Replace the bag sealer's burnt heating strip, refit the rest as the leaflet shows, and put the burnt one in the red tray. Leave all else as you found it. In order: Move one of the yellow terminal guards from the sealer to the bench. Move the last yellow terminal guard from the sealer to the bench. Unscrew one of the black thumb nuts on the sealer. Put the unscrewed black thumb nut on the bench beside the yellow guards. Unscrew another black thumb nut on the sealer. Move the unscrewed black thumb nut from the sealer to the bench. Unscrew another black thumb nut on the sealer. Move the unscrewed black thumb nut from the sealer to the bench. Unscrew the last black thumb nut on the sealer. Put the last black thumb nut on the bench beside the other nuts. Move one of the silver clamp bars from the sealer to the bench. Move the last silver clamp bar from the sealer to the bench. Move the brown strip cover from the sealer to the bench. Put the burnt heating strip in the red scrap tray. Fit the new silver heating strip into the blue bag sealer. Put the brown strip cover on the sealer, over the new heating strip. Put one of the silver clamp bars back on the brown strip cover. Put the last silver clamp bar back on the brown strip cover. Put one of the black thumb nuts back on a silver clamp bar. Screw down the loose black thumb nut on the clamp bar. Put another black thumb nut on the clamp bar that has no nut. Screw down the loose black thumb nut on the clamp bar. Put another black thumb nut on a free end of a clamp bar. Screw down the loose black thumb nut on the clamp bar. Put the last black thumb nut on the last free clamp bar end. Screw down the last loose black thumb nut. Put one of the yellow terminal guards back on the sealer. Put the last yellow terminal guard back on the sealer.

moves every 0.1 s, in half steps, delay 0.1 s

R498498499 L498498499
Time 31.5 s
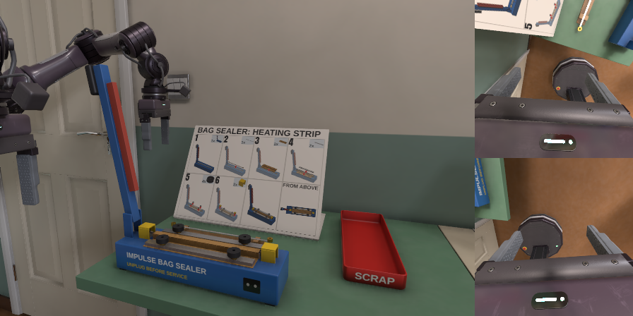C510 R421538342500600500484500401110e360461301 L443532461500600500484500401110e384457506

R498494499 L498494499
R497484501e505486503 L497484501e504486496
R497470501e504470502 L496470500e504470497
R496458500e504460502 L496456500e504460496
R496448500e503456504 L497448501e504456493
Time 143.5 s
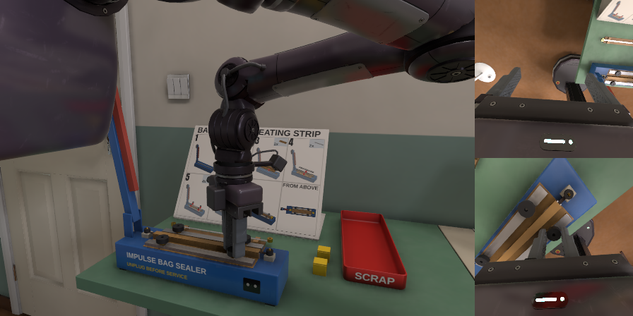C510 R498566374500600500549500413024e556481333 L404502452500600500594500465110e349427402

R499498497e500506500
hold
hold
hold
hold
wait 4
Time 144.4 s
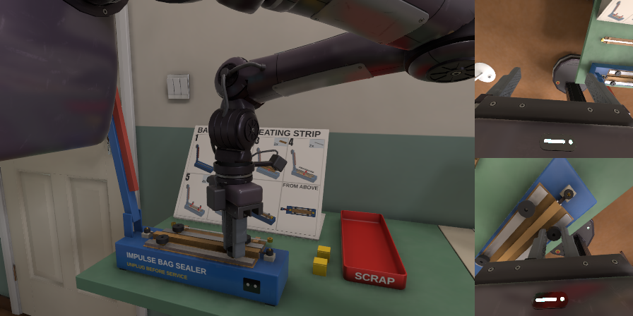C510 R498566374500600500549500413024e556481333 L404502452500600500594500465110e349427402

hold
hold
hold
hold
hold
hold
hold
hold
R499498497500500500514
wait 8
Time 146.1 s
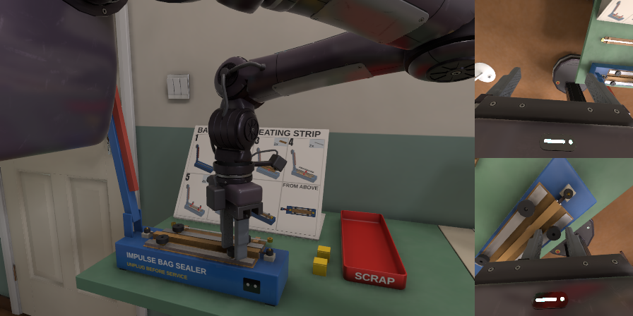C510 R498566373500600500549500413038e556481333 L404502452500600500594500465110e349427402

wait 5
R501500498500508500500
R501500498500530500500
R499500497500552500500
R499498497500560500500
R500498500501560498500
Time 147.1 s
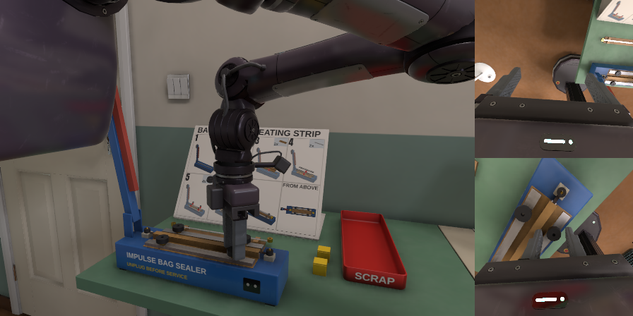C510 R498566373500600500535500406038e556482333 L404502452500600500594500465110e349427402

R500500500501558498500
R499500497500558500500
R499498497500560500500
R499498497500560500500
R499500497500560500500
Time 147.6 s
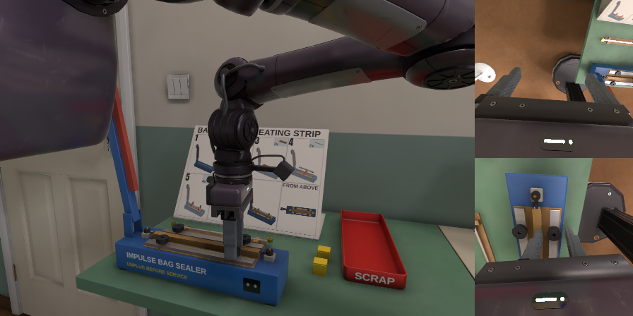C510 R498566374500600500471500404038e556484333 L404502452500600500594500465110e349427402

R501500498501560498500
R501498498501560498500
R499498497500560500500
R499498497500560500500
R499500497500558500500
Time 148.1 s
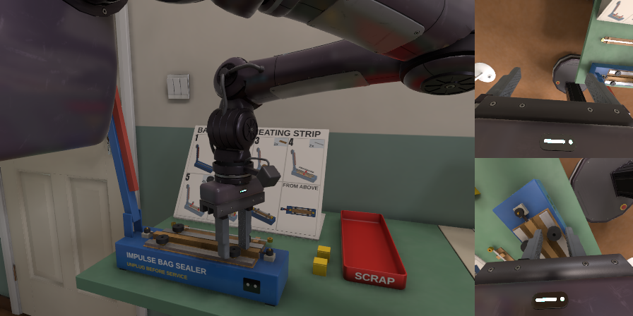C510 R498566374501600500427500432038e556485332 L404502452500600500594500465110e349427402

R498500499500558500500
R500498500500560500500
R501498498501560498500
R499500497501560498500
R499500497500560500500
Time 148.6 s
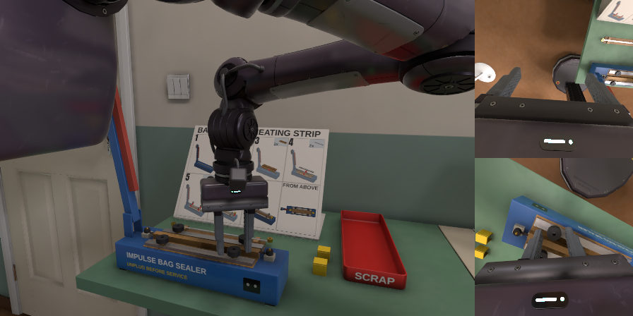C510 R498566374500600499401500483038e556485333 L404502452500600500594500465110e349427402

R499498497500560500500
R499498497500558500500
R499498497500558500500
R501500498501560498500
R501500498501560498500
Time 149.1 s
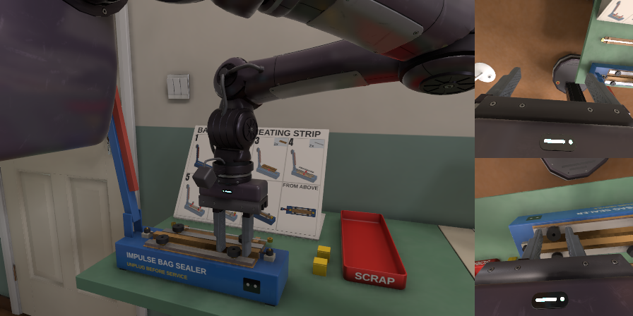C510 R498566374500600499411501545038e556485333 L404502452500600500594500465110e349427402

R501498498500560500500
R499498497500560500500
R499500497500552500500
R499500497500528500500
R501498498
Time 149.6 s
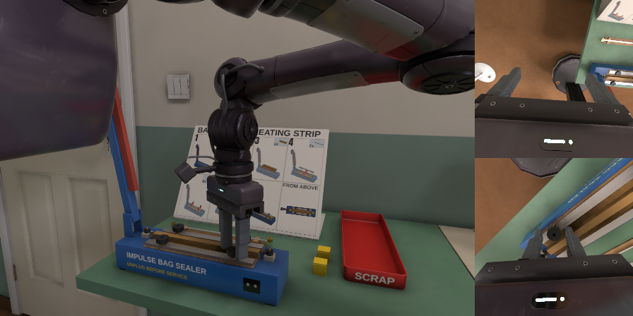C510 R498566374500600499448501585038e556485333 L404502452500600500594500465110e349427402

hold
hold
hold
R498500499
hold
hold
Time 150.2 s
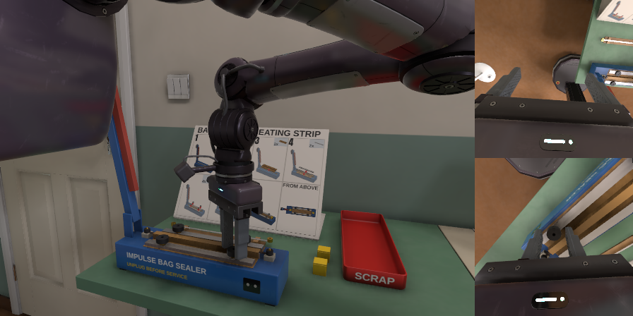C510 R498566374500600499451501587038e556485333 L404502452500600500594500465110e349427402

R499498497500500500497
hold
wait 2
R501500498503500499497
hold
R499498497500500500497
